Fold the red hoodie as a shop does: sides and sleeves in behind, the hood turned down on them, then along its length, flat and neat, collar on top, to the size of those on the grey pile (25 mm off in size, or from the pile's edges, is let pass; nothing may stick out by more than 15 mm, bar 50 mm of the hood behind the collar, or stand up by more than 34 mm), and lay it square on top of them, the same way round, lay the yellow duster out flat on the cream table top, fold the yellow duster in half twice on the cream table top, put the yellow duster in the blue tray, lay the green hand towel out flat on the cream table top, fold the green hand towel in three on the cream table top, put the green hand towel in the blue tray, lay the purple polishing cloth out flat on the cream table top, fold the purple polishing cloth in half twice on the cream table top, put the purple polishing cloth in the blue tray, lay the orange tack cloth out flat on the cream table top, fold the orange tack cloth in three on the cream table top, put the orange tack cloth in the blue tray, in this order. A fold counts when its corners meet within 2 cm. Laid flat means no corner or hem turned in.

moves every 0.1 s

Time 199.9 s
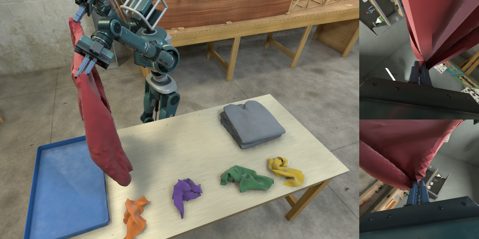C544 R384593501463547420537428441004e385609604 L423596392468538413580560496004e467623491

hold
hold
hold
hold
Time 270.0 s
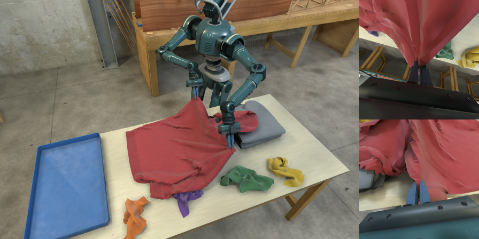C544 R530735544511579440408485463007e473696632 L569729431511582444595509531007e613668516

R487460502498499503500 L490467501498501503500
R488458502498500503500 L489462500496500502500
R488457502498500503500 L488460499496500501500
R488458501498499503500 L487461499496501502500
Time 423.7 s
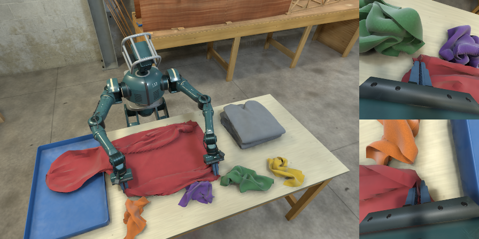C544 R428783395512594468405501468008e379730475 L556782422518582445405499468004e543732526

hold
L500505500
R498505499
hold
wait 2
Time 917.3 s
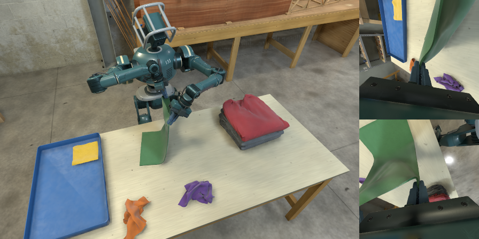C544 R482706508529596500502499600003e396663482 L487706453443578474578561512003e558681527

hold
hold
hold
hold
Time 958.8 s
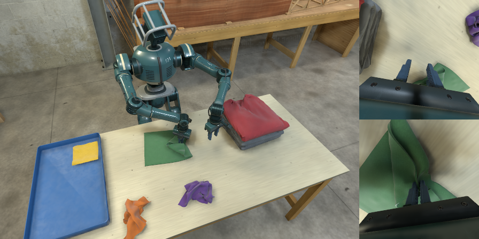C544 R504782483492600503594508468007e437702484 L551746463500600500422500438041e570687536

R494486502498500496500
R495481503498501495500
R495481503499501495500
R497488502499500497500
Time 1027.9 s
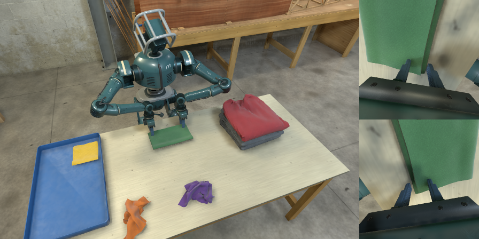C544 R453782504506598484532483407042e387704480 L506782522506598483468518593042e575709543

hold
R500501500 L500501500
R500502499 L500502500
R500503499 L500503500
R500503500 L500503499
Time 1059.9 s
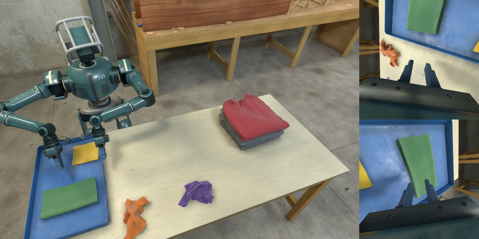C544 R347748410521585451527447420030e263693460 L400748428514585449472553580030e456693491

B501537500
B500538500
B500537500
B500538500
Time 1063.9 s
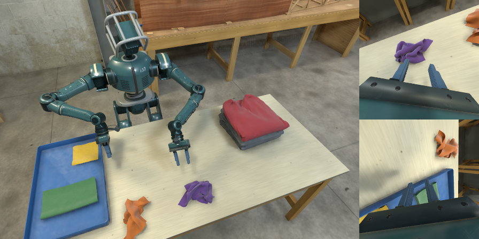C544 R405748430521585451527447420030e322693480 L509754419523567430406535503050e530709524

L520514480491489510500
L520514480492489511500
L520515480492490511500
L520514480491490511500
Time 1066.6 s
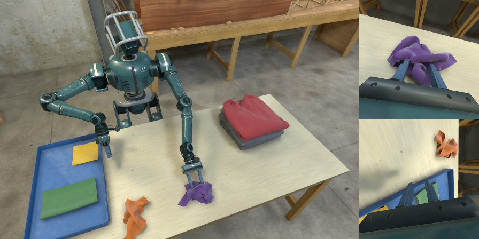C544 R405748430521585451527447420030e322693480 L527779401528556422406501467050e509726516

L500506500
L500507500500499501500
L500506501
L500506501500500500500
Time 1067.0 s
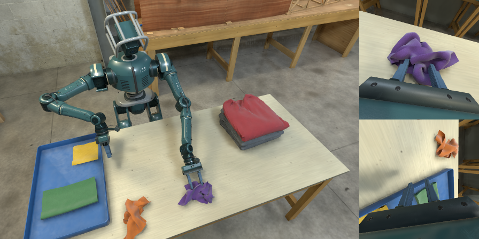C544 R405748430521585451527447420030e322693480 L527781401528556422406500466050e507727515

L500507501
L500500500
hold
hold
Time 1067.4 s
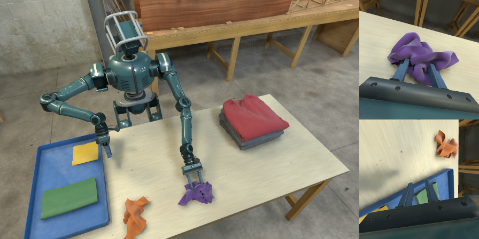C544 R405748430521585451527447420030e322693480 L527781401528556422406500467050e507727515

hold
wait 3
L499500502
L496501510
L492501518501500500500
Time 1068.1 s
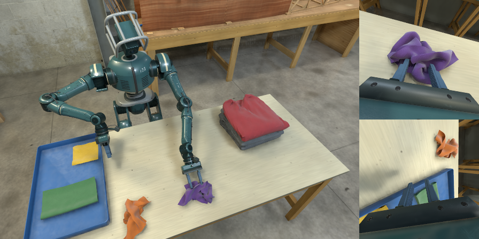C544 R405748430521585451527447420030e322693480 L526782403528556422406500467050e511728517

L492501521
L491501521501500501500
L491501520502501501500
L491501520
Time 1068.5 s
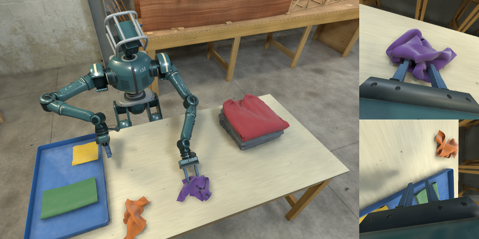C544 R405748430521585451527447420030e322693480 L522782412527558423406500467050e521731526

L491501520501500500500
L491501520
L491501520502500501500
L491501521
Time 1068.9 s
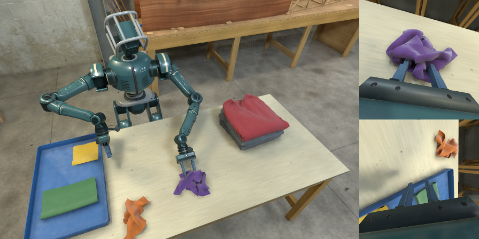C544 R405748430521585451527447420030e322693480 L518782421527559424406500467050e528729531

L491501521
L491501520502500500500
L491501520
L491501520502501501500
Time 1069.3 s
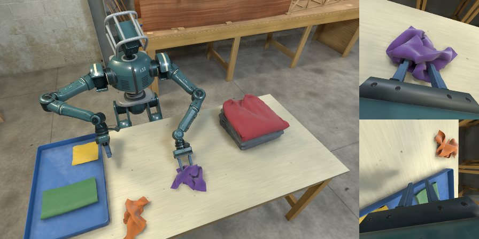C544 R405748430521585451527447420030e322693480 L514782429526560425406500467050e533722533

L492500520
L491501521502500500500
L490500521503500500500
L490500521504500501500
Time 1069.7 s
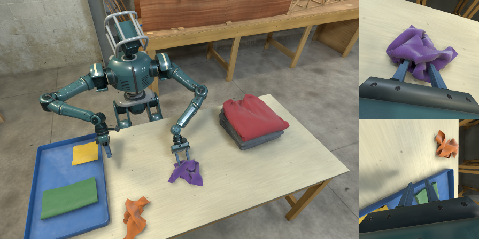C544 R405748430521585451527447420030e322693480 L509782440526563426405500467050e537717535

L490500521504500502500
L489500521504500502500
L489500521504500501500
L489501521504500501500
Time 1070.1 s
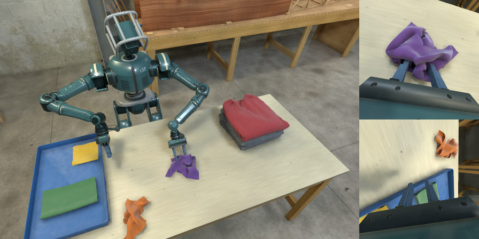C544 R405748430521585451527447420030e322693480 L504782449524567430405500467050e539717538

L490502521504500501500
L490502521504500501500
L489501522504500501500
L489500521504500501500
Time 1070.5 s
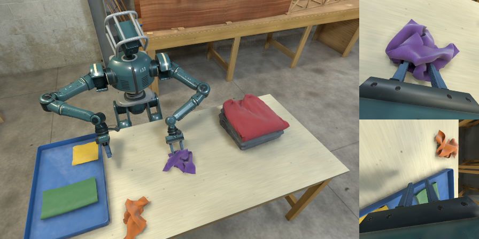C544 R405748430521585451527447420030e322693480 L499782459523572434405500467050e541718541

L490499521504500501500
L489498521504500502500
L489498521504500502500
L490500521504500501500
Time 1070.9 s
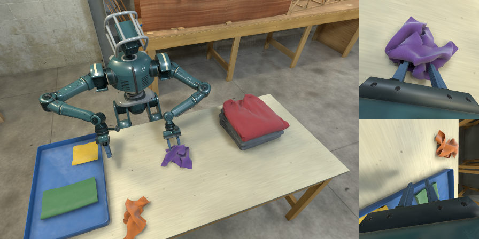C544 R405748430521585451527447420030e322693480 L494781468521576438405500468050e542718543

L490501521504500501500
L490501520504500501500
L494501511
hold
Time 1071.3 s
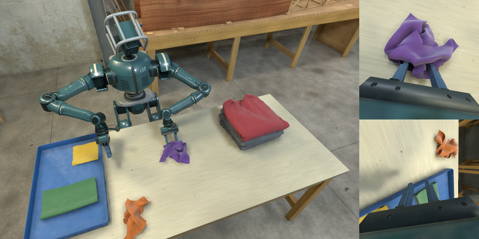C544 R405748430521585451527447420030e322693480 L491782476520579442405500467050e542719544

hold
L500500500
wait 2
R515502504505506499510 L496485511
R529504509509512498500 L495469521500500501500e508486507
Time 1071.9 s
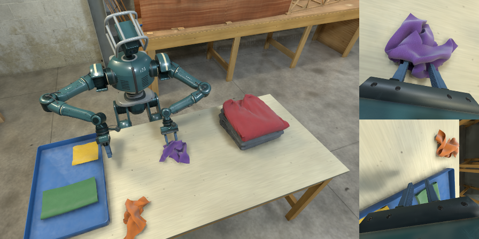C544 R407749431520586453523449417030e325693478 L489779478520579442405500468050e543718544

R535504510510514498500 L508464520500501505500
R534505508511514498500 L522464515500502508500
R534505509511514498500 L527462513499503510500
R533503509510513498500 L526462513499504511500
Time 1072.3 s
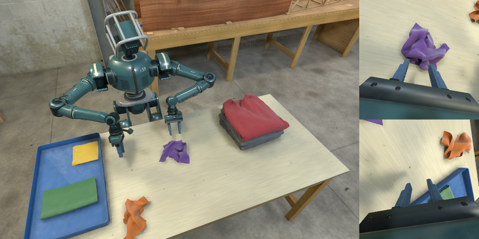C544 R423751435513592464503463407040e342693469 L497763486510580441405490470050e552707561

R529505508508513499500 L527463513499504510500
R526508505507514499500 L529464513499503510500
R525510504506514499500 L528463513500503510500
R525510503506514499500 L525464511500503510500
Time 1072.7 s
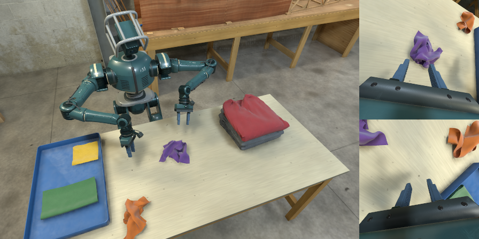C544 R435754438508596473482475405040e357695465 L509746492494580440406475476050e555697587

R524511504506514499500 L515478507
R524511504506514499500 L505493502500501502500
R524510503506514499500
R525509504505514499500
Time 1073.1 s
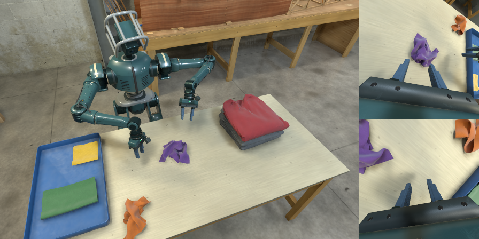C544 R444758439504598480464483408040e370698464 L513740494488579440408469478050e554696594

R524509505505514499500
R523510504506514499500
R523511504506514498500
R524510504506514498500
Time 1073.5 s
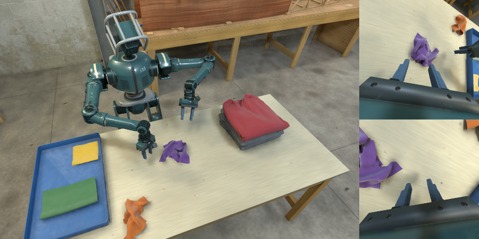C544 R455763441502599489444492417040e383702466 L513740494488579440408469478050e554696593

R525509504506514499500
R526509504506514499500
R525509504505514499500
R523512504505513499500
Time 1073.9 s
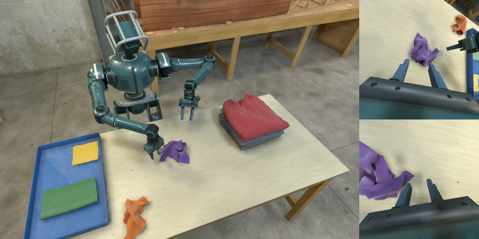C544 R467767444502600499425501433040e396705470 L513740494488579440408469478050e554696593

R514525503503508499500
R505536501
R500526499
hold
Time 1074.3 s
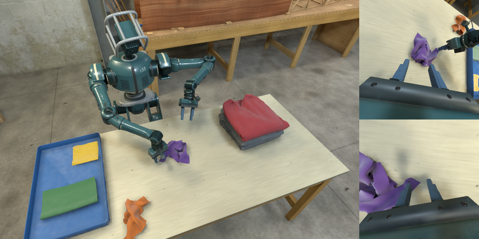C544 R471779444502600502421503439040e402711474 L513740494488579440407469478050e554696593

R500500500
hold
R499501500
R498505502
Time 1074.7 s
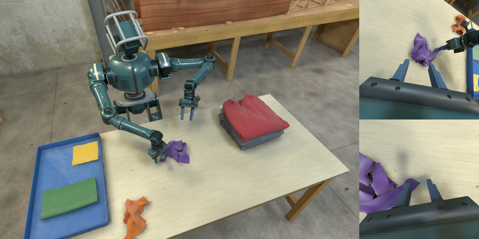C544 R471779444502600502421503439040e402711473 L513740494488579440408469478050e554696593

R498510504
R497512505
R497510505
R498506503
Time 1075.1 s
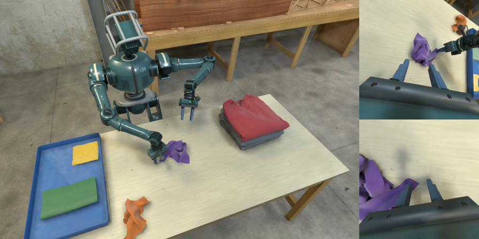C544 R470784446502600502421503439040e400714473 L513740494488579440408469478050e554696593

hold
hold
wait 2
R500502500
R500503500
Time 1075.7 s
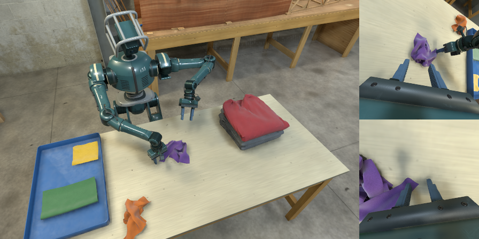C544 R470784446503600502421503439040e400714473 L513740494488579440408469478050e554696593

R501503500
R500503500
R500503500
hold
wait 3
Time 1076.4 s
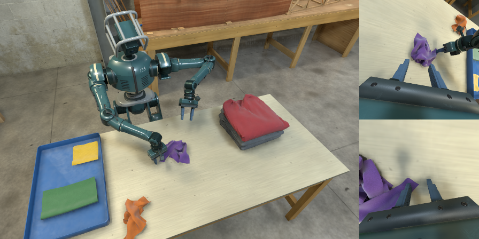C544 R470785446503600502421503439039e400714473 L513740494488579440407469478050e554696593

R500503500500500501496
R501503501
R502503502500500500494
hold
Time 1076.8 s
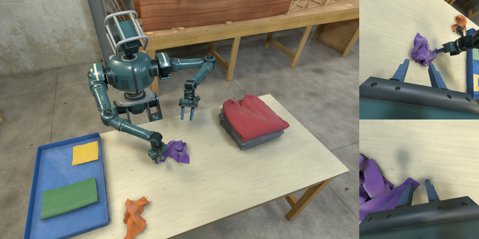C544 R471785447503600502421504439031e401714474 L513740494488579440408469478050e554696593

R501503501500501501495
R502503502
R501503502500500500496
R502503502
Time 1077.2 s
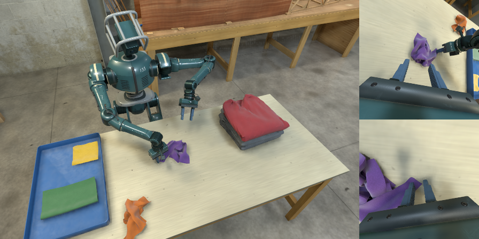C544 R471785447504600502421504439022e401715474 L513740494488579440408469478050e554696593

R502503502500500501496
R502503502500500501500
R501503502500500500493
R502503502
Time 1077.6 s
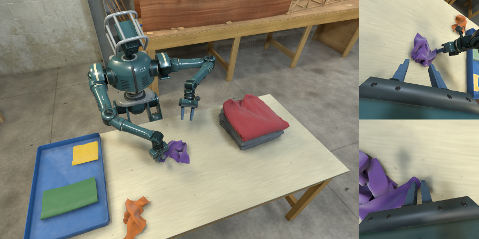C544 R472785448504600502421504439011e402715474 L513740494488579440408469478050e554696593

R501503501500500501497
R501503502
R501503502500500501497
R502503502
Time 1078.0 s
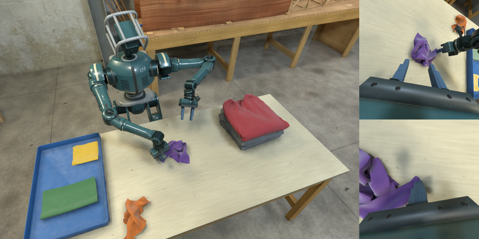C544 R473784449504600502421504439000e403715475 L513740494488579440408469478050e554696593

hold
R500503501500500500500
R501503501
hold
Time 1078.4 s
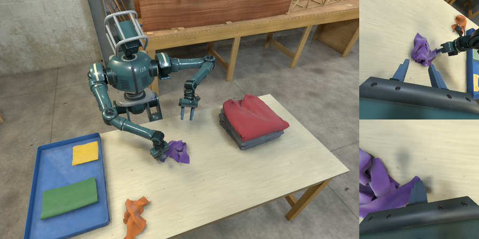C544 R474784449504600502421504439000e403715475 L513740494488579440407469478050e554696593

hold
R500503501
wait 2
R500498500
R499493499501500500540
R497494498
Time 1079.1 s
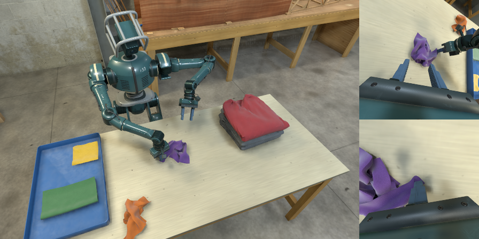C544 R473783449504600503421505439003e403714474 L513740494488579440408469478050e554696593

R496497497
R496499497
R496499497501499499500
R495500497
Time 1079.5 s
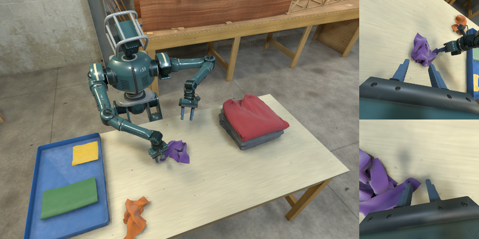C544 R471782447505600503421506439039e401713473 L513740494488579440408469478050e554696593

R495500498501500500500
R495500498
R496500497
R497500498501500499500
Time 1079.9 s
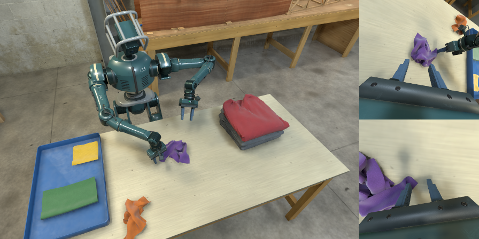C544 R469782446505600504421506439040e399714473 L513740494488579440408469478050e554696593

hold
R500500500500500500500
hold
hold
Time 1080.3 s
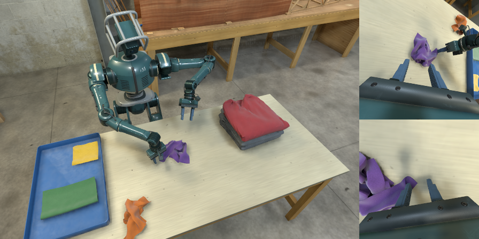C544 R469782446505600505421507439040e398714472 L513740494488579440408469478050e554696593

R501502500
R501503500499500500500
R501504500
R501503500
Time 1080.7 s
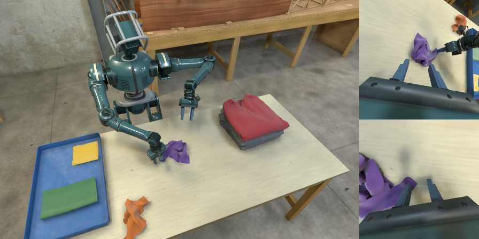C544 R470783446505600504421506439040e399714473 L513740494488579440408469478050e554696593

R502502500
R503501501
R503501501
R502501501
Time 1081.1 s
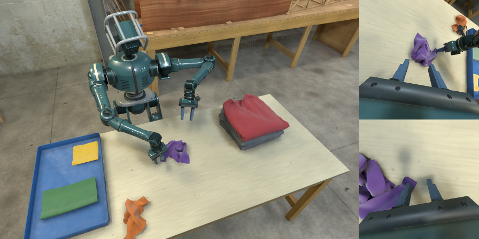C544 R471784446505600504421506439040e400714473 L513740494488579440408469478050e554696593

hold
R501500500
hold
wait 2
R500501500
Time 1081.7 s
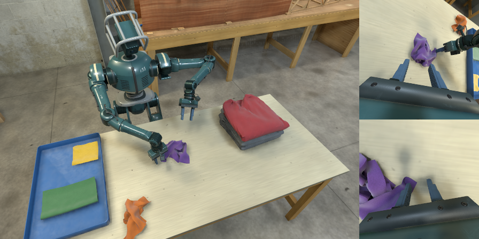C544 R471784447505600504421506439040e401714474 L513740494488579440408469478050e554696593

R500502501
R500503501
R500503500
R500504500
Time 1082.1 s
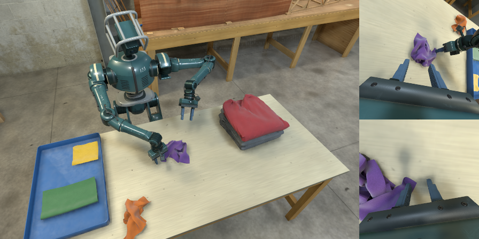C544 R471784447505600504421506439040e401715474 L513740494488579440407469478050e554696593

hold
R500503500
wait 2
R500498499
R500493499
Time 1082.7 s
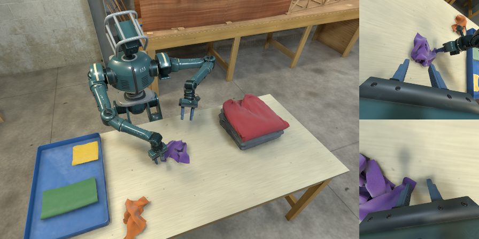C544 R471784447505600504421506439040e401715474 L513740494488579440408469478050e554696593

R500489499
R501489500
R505493504
R509497507
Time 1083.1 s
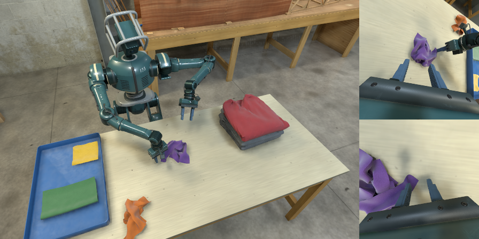C544 R472780447505600504421506439040e401713473 L513740494488579440408469478050e554696593

R507503506
R502508502
R500510500
R500510500
